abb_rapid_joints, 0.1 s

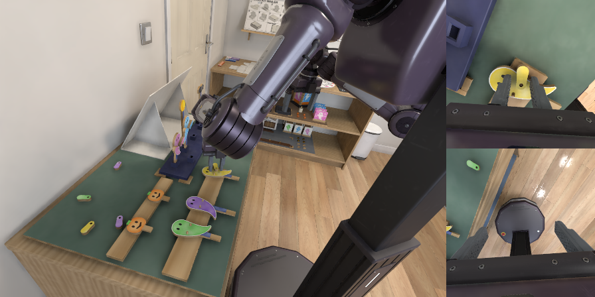R joints 0 1 -32 114 1 -114 31, 374 -36 1039, 0 0 -100, 0 -100 0, 110. L joints -13 35 -8 93 -63 -54 69, 317 305 834, 0 0 -100, -12 -99 0, 30. Torso joints 923. Base. Camera -296 553 1383, 75 -33 -57, -33 -94 11
T_ROB_R: MoveAbsJ [-0.2,0.5,-32.1,114.0,0.8,-113.6,31.5], vmax, fine, tool0;
T_ROB_R: g_MoveTo 110.0;
T_ROB_L: MoveAbsJ [-13.5,35.2,-8.4,93.5,-62.8,-54.4,69.5], vmax, fine, tool0;
T_ROB_L: g_MoveTo 30.5;
Set_torso [922.9];
Set_base [0.0,0.0,0.0];

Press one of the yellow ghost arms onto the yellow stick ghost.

T_ROB_L: MoveAbsJ [-13.5,35.2,-8.4,93.4,-62.7,-54.3,69.4], vmax, fine, tool0;
T_ROB_L: g_MoveTo 26.5;
Set_base [0.0,0.1,0.0];
